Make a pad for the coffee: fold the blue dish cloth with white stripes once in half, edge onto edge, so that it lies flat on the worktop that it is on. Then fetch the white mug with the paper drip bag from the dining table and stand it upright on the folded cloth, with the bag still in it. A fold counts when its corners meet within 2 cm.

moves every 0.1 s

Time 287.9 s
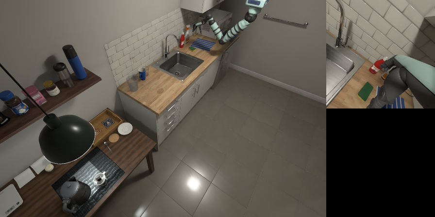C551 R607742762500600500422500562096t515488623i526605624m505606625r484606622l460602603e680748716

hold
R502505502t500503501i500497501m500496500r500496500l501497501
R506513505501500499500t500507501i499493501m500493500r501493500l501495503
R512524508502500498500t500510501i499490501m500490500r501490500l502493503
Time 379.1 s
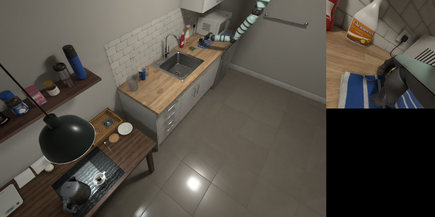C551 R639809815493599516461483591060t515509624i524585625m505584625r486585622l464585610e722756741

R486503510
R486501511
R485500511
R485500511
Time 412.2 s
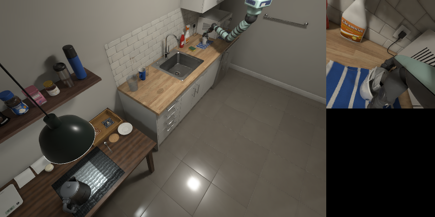C551 R654794822503600495452505587088t514492624i525594626m505596626r485590622l464586610e703749728

Rt501495498i501513498m500512499r499514500l498511496
Rt501494498m500508499r499510499l497513494
Rt501497499i500504499r499508499
Rt500499500l499506497
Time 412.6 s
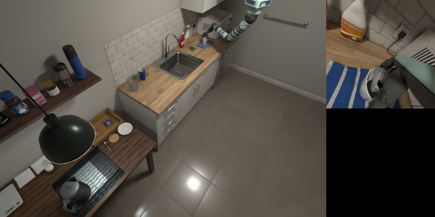C551 R654794823503600495452505587096t515487622i526606624m505606625r484603622l461597606e703749728

Rt500501500
Rl499504498
Rt500501500
hold
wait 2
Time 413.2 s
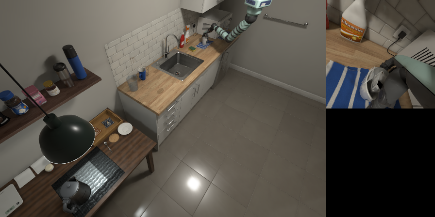C551 R654794822503600495452505587096t515488623i526606624m505606625r484606622l460602603e703749728

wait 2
R500499500
R500492500
R500483500
R500475500
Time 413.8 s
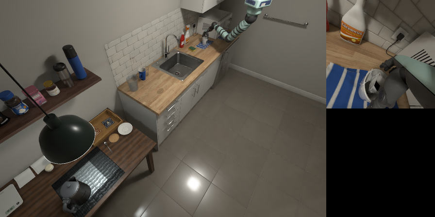C551 R654789822503600495452505587096t515488623i526606624m505606625r484606622l460602603e703748728

R503472498
R515478491502500501500
R528486483504500503500
R536493477505500503500
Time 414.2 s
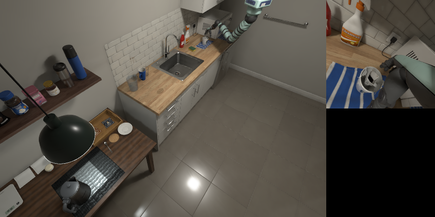C551 R663780817500600500452500588096t515488623i526606624m505606625r484606622l460602603e708751726

R537495477505500503500
R536497476504500503500
R533497479504500503500
R524498484503500503500
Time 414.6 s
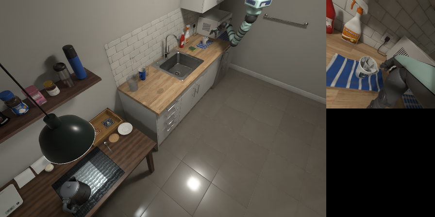C551 R678778808496600508452491587096t515488623i526606624m505606625r484606622l460602603e718756717

R516499489502500502500
R508499495
hold
hold
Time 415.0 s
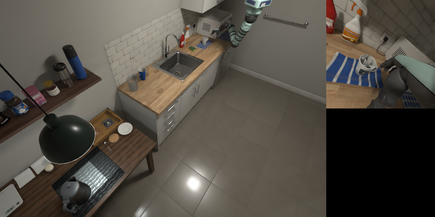C551 R681777806495599510452489587096t515488623i526606624m505606625r484606622l460602603e721758714

hold
hold
hold
hold
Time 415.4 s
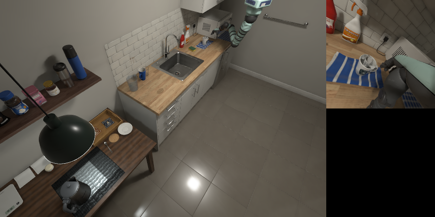C551 R681778806495599509452489587096t515488623i526606624m505606625r484606622l460602603e721757715

hold
hold
hold
